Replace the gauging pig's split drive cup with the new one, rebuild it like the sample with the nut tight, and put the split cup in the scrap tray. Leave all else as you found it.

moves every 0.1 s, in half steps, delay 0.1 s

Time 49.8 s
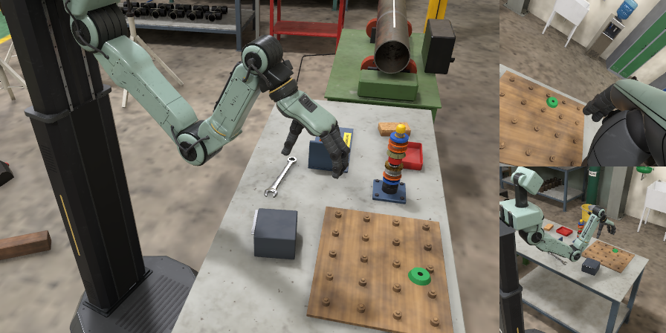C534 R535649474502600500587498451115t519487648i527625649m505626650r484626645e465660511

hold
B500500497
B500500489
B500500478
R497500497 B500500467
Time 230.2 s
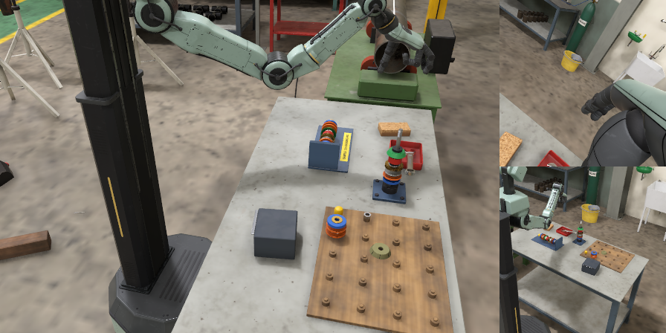C534 R622650606507599513600494493115t519487647i531625649m508626650r486549580e519645594

R499498496 B504501508
hold
hold
hold
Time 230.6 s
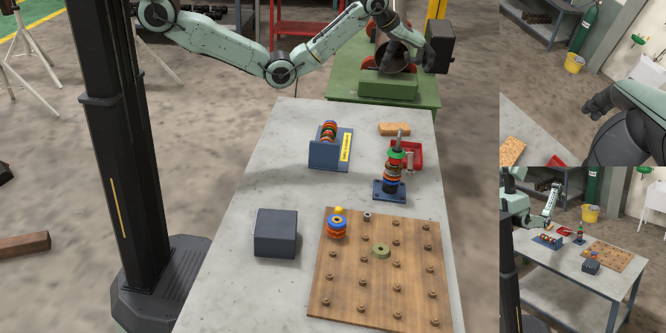C534 R623650609507599513600494495115t519487647i531625649m508626650r486549580e521645596

hold
hold
hold
hold
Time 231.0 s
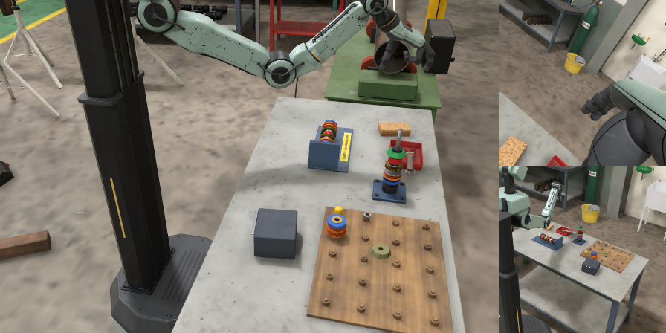C534 R623650610507599513600494495115t519487647i531625649m508626650r486549580e521645597

hold
B500500500
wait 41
R483504476500504500500t500502501i500498501m500498501
R465508449500508500500t500506501i500496501m500498500
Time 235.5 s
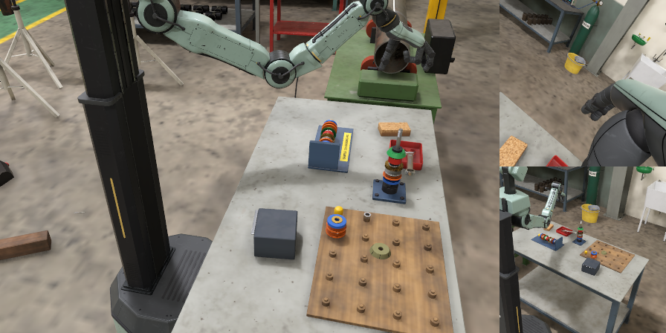C534 R623649610507599513600494495115t519487647i531625649m508626650r486549580e521645597

R453514427500510500500t500504501i500495501m500495500
R445516416501512502500t500505501i500497500
R441516413501514502500i500501498m500495500
R442516414501514502500t500504500i500501498m500495500
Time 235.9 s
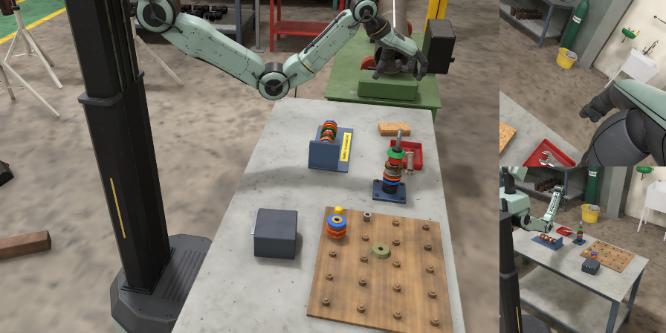C534 R613652595508599513599493488108t519492648i530615652m508621650r486549580e516654590

R440516415501512502500t500506500i500497498m500495500
R440516413501512502500t500508499i500494499m500495500
R442518414501512504500t500507499i500496500m500495500
R444518414499514504500t500502500i500495500m500495500
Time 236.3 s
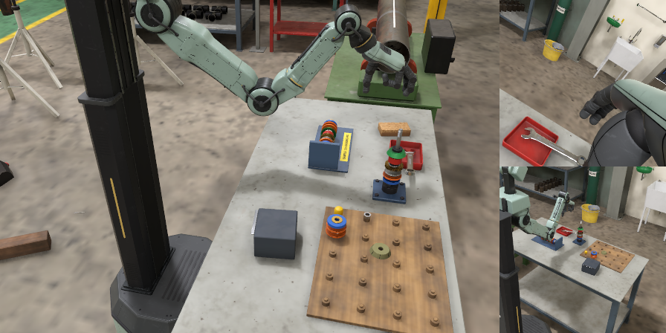C534 R600656576510599513597493478096t519499649i530613650m508615650r486549580e508663581

R443522412499512503500t500503500i500495500m500495500
R445526411501512502500t500505500m500495500
R445530411501512502500t500504500i501495500m500495500
R448532412501510502500t500504500i501495500m500495500
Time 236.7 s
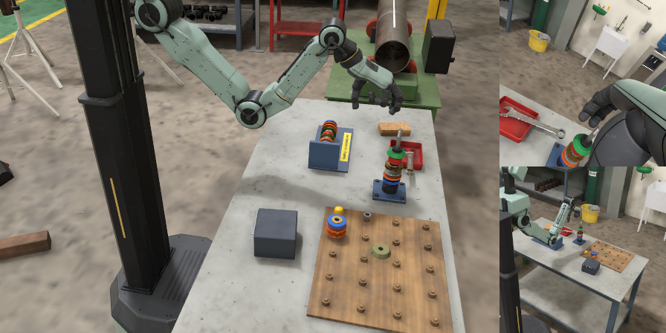C534 R588661557510599512595494468084t519505649i530607650m508609650r486549580e500669572

R450534414501508502500t500504500i500496500m500495500
R453538415498508501500i500499500m500498500r500500499
R455542414498508501500t500499500i500499500m500499500r501500500
R457544415501508502500t500499500
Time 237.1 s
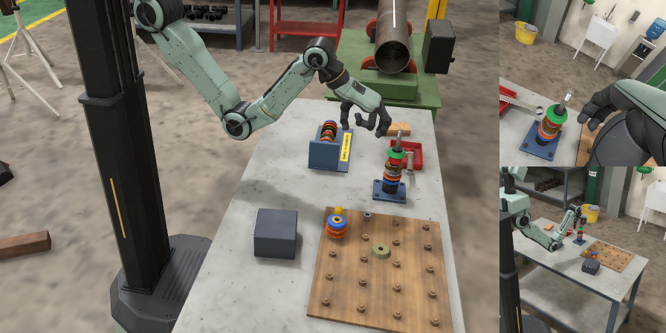C534 R577668537510599512592495462075t519509649i531602650m508603650r486549579e490675564

R460548417501508502500t500503500i500497500m500498500r500500499
R460552417498506501500t500501500i500499500m500499500r500500501
R460552417498506501500t500502500i500499500m500499500r499500500
R461548418500506500500i500501500r500500501
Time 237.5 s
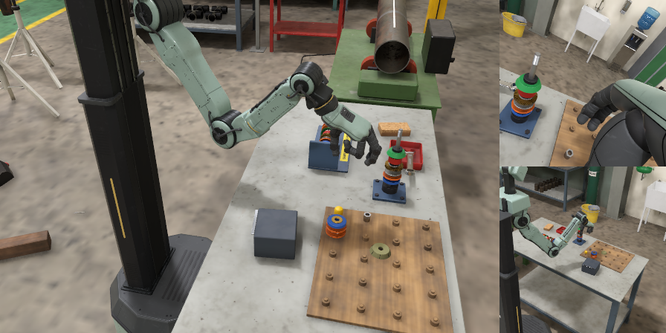C534 R567679518510599511590496457072t519510649i531601650m508602650r487549579e481678558

R461550418500506500500
R463554420500506500500
R468562433498506501500
R474570450497506499500
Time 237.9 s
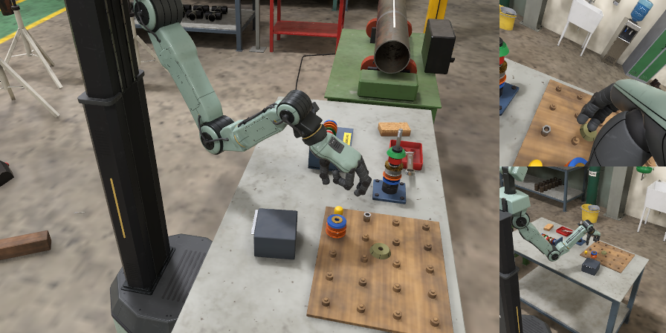C534 R559691500510599512588496453072t519511649i531601650m508602650r487549580e473680553

R484566472
R494554489
R499532498
hold
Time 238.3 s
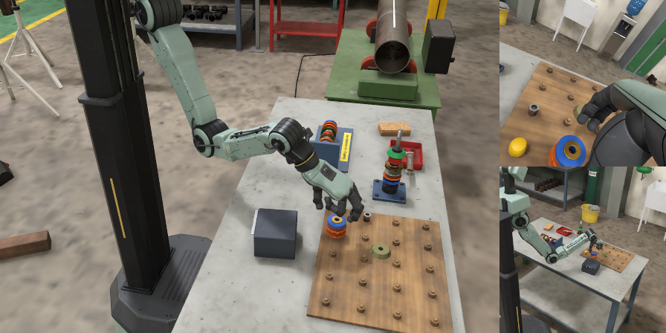C534 R555706492511599511587496451072t519511649i531601650m508602650r487549580e468683555

hold
hold
R506514500
R510528499
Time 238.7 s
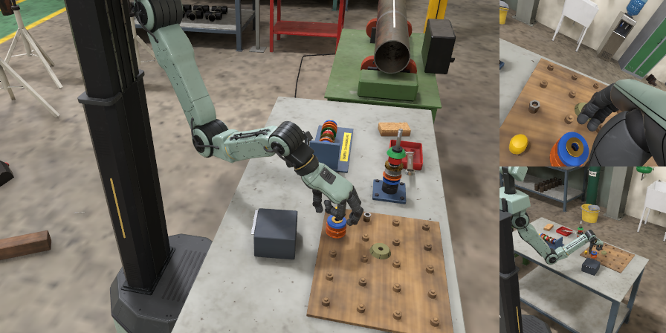C534 R555706492511599510587495451072t519511649i531601650m508602650r487549580e468683555

R508532497
R503532497
R500532500500500500500
R498532501
